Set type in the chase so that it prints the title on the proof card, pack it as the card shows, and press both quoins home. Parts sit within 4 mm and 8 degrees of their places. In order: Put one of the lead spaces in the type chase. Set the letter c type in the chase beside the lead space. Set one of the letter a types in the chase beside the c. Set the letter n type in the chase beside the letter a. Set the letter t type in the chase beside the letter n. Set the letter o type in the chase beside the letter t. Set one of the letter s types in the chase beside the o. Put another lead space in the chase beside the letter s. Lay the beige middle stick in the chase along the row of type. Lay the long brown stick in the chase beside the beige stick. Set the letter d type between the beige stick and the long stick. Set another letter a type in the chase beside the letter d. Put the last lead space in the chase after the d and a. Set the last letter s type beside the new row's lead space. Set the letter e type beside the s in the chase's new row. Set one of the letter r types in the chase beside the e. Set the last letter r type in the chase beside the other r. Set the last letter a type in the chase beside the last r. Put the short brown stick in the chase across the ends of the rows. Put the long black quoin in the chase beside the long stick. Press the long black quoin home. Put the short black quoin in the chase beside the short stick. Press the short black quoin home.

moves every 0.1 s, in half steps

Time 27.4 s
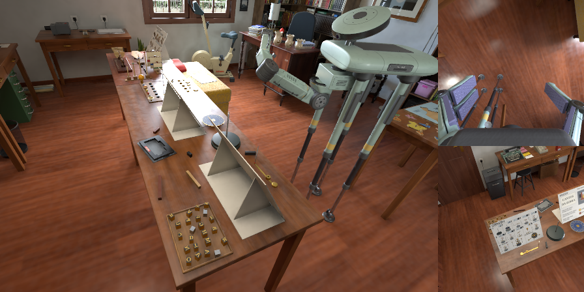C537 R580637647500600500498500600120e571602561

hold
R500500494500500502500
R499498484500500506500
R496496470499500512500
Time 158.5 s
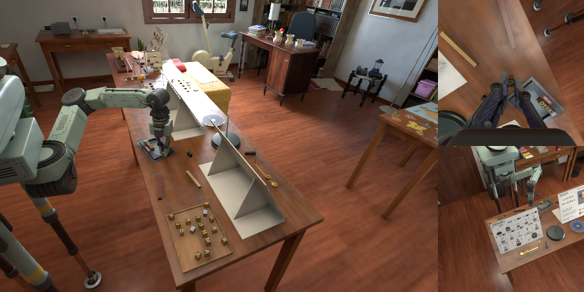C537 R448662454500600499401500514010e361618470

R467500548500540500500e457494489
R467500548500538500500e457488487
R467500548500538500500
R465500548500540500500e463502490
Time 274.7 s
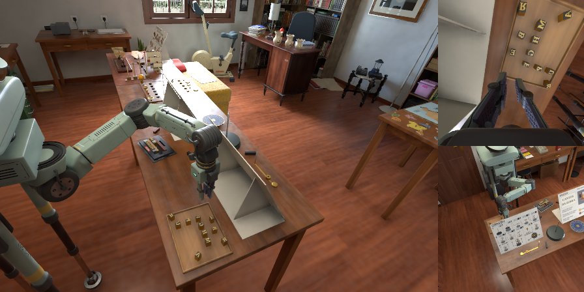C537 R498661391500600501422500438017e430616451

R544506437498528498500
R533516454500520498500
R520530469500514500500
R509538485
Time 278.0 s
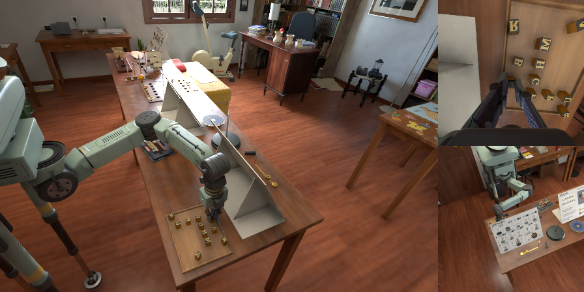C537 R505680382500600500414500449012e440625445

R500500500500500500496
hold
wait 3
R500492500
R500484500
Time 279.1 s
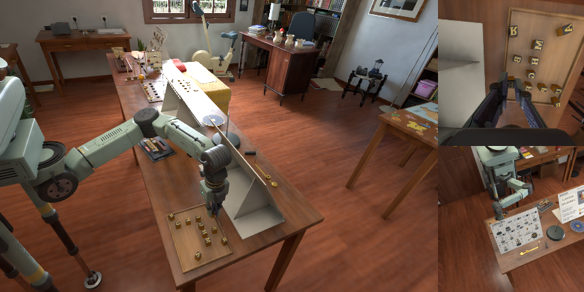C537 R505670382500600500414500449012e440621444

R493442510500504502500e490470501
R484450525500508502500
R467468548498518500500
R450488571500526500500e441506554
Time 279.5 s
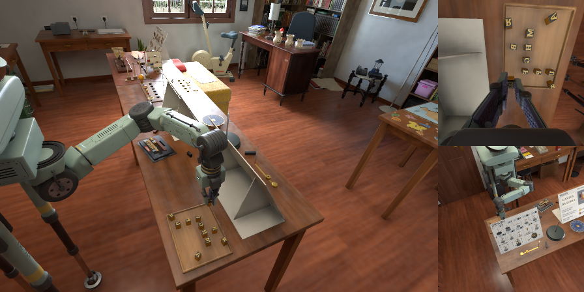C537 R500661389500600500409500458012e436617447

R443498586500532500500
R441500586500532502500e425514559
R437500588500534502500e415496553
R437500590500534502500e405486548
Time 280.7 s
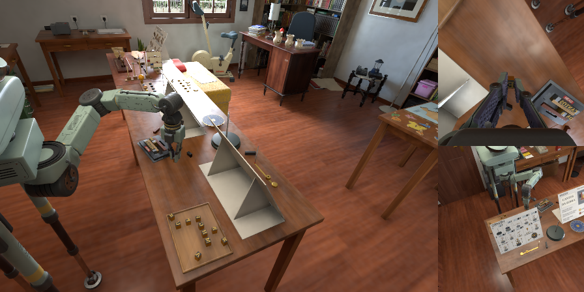C537 R461661445500600499404500529012e379618471

R437502590500534502500e416494495
R435500590500534500500
R437500590500534500500e425502491
R439502590502532500500e431488484
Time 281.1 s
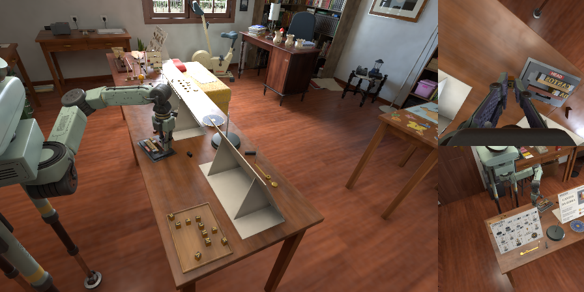C537 R448661465499600499414500552012e361619470

R439500586502532500500
R439498586500532500500e447510491
R445500580500530502500e455490485
R452500571502528502500e465482484
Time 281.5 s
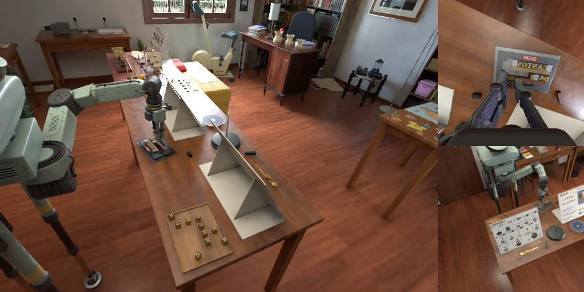C537 R435661482499600499428500570012e350618467

R461506556502522500500
R471514544500516500500
R484528527500510500500e488516499
R493536512502506500500
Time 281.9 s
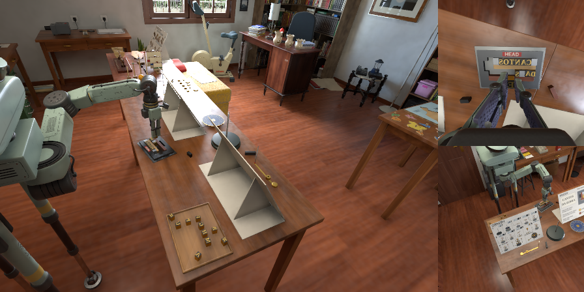C537 R430665490499600499436500577012e345620466

R498538502
R500534500
R500526500
R500516498
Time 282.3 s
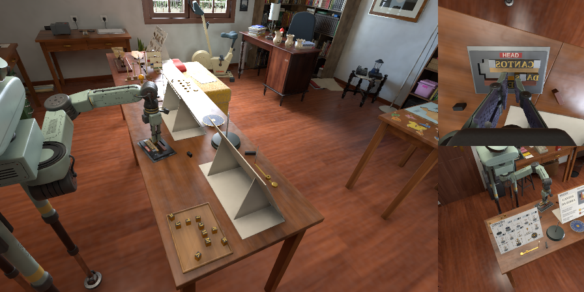C537 R430671490499600500436500577012e344624467

hold
R500502500
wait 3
R500500500
R500502500
R500504500
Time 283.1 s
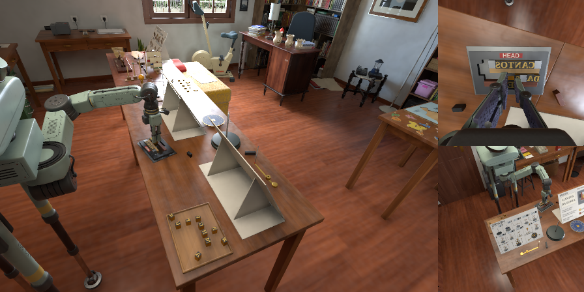C537 R430673490499600500436500577012e344625467

R500508502
R500510500
R500510500
R500510500e498498500
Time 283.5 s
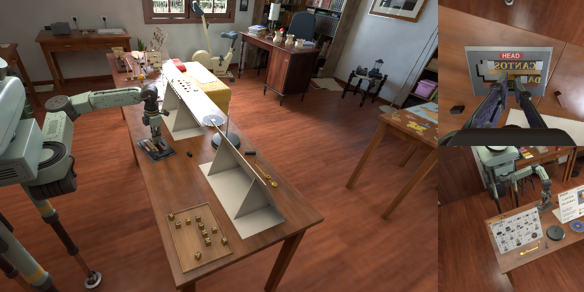C537 R430674490499600500436500577012e344626467

R500510500
R500508500
R500506500
R500504500
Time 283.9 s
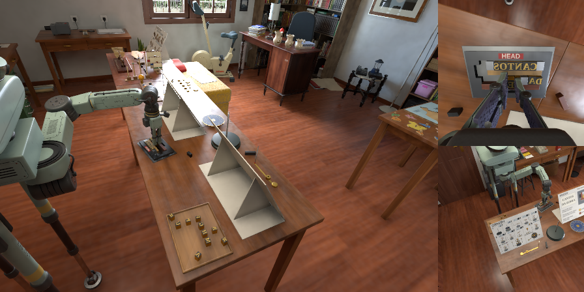C537 R430676490499600500436500577012e344626467

R498504500
R496502502
hold
R498500502
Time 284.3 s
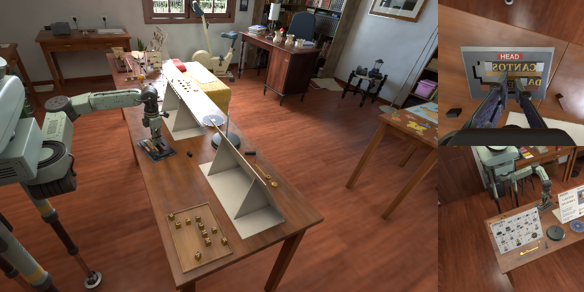C537 R430677491499600500436500577012e343626467

hold
hold
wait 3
R500500500500500500514
R500500500500500500506
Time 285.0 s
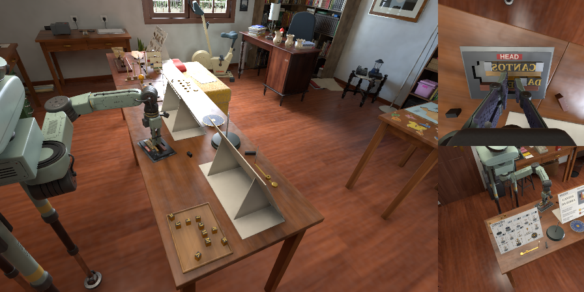C537 R430677491499600500436500577013e343626467

hold
hold
hold
hold
R500492500
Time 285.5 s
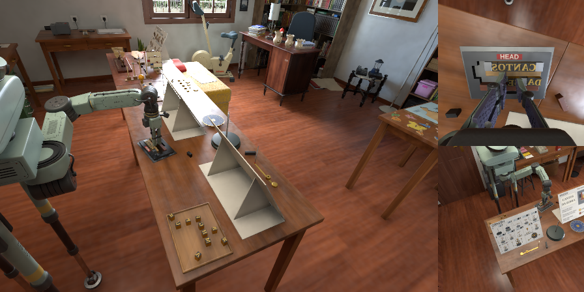C537 R430677491499600500436500577018e343626467

R500482500
R500470500
R500462500
R502454498e506472496
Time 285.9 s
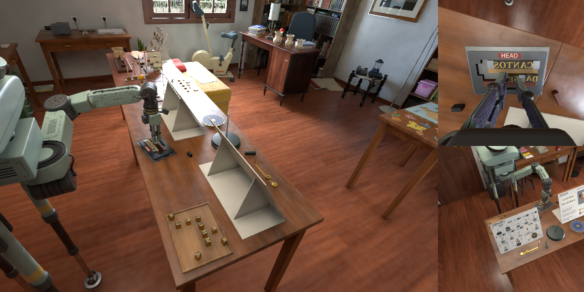C537 R430671491500600500436500577018e344624467

R502448494500498500504
R507454478500492500500
R514468461500482500500
R522486439500472500497e508474496
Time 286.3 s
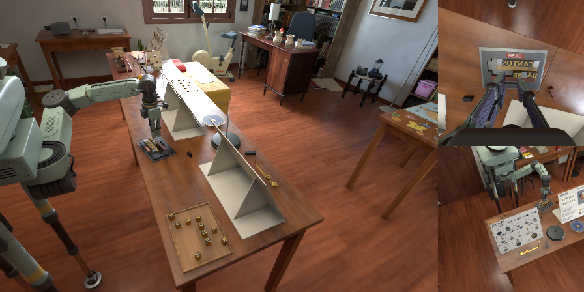C537 R431662486500600500432500573022e345619466

R527494422500466500500
R531498414500462500500e516470495
R531500414498460500500
R531500412498460500500e524470497
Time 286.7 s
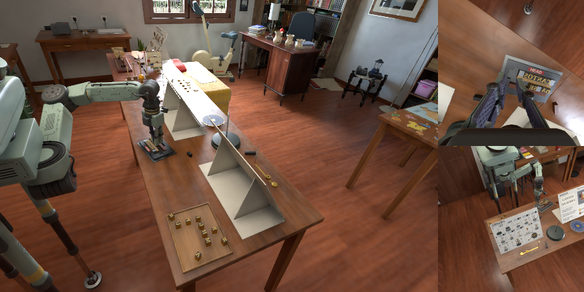C537 R437661469499600500415499552020e348613465

R531500414500462500500
R533500412500462498500e534484504
R533500414498460498500e541498510
R533502412498460500500e549508515
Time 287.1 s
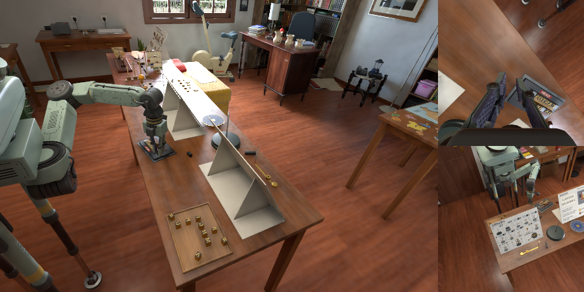C537 R444661451500600501403500526020e355609465

R533502414498460500500e557506515
R533500412498460500500
R531498412498460498500e565498508
R531500414500462500500e569502508
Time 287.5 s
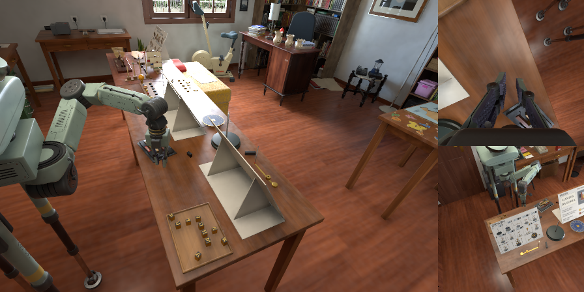C537 R450661432500600500400500497020e368608467

R531502412500460500500e579508507
R531502412500460500500e578498499
R531500414498460498500e582504497
R531500414498460498500e586500491
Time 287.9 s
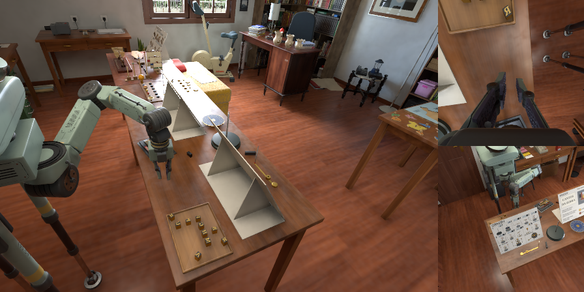C537 R457662414500600501405500469020e385608467

R531500414498462500500e589506486
R531500414500462500500e591500478
R531500416500462500500e591506474
R529500422500464498500
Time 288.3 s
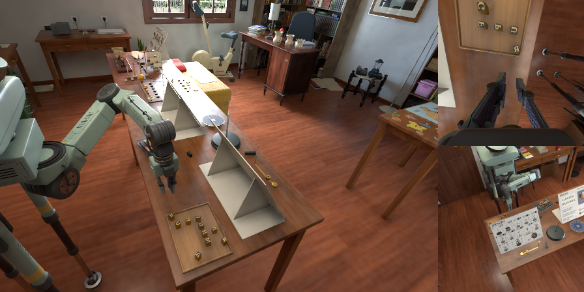C537 R463662396500600501417500444020e404608463

R526504430498468498500e572504471
R519512449498476500500e559522482
R514528463498484500500
R507540482500490500500
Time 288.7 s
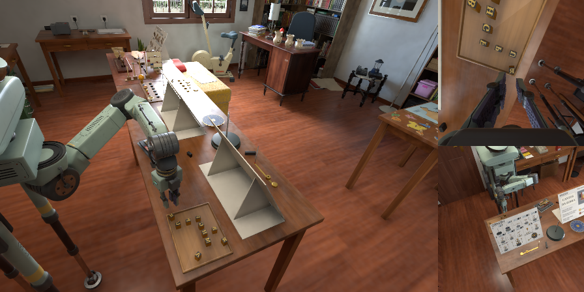C537 R467665384499600500429500430020e417611458

R502544492
R500544500
R500536502
R500526500
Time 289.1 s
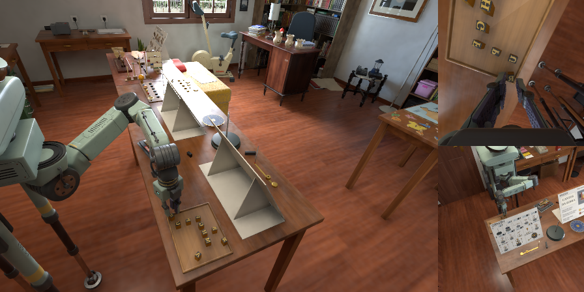C537 R468673383500600500430500428020e419614458

R500516500
R500508500
hold
R500500500
hold
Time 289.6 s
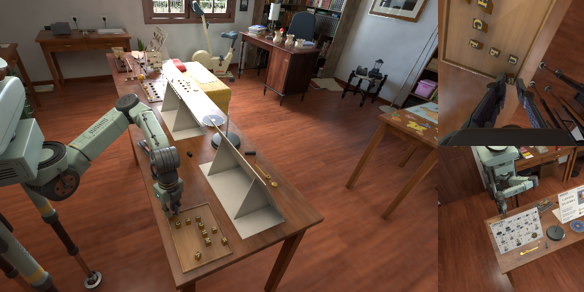C537 R468676383500600500430500428020e419615459

hold
R500502500
R500504500498500498500
R500508500
R500510502
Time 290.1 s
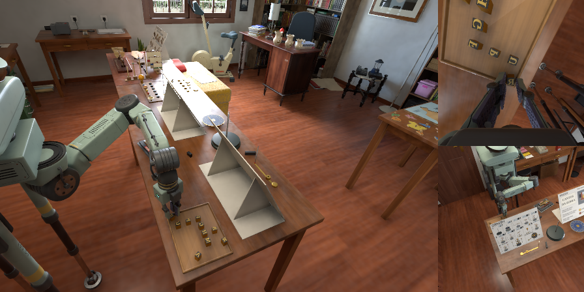C537 R468677383501600499430500428020e419616459

R500510500
R500510500
R500508500
R500508500
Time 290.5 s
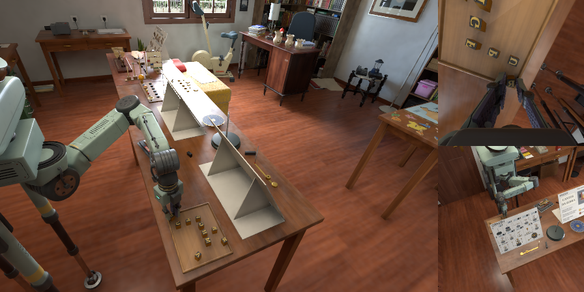C537 R468679383501600499430500428020e419617459

R500508500
hold
R500502498
hold
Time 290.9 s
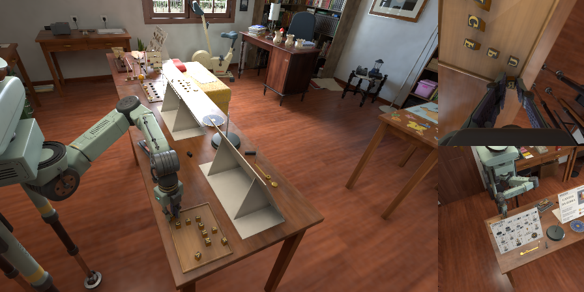C537 R468680383501600499430500428020e419618460

R500500500
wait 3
R500500500500500500491
hold
hold
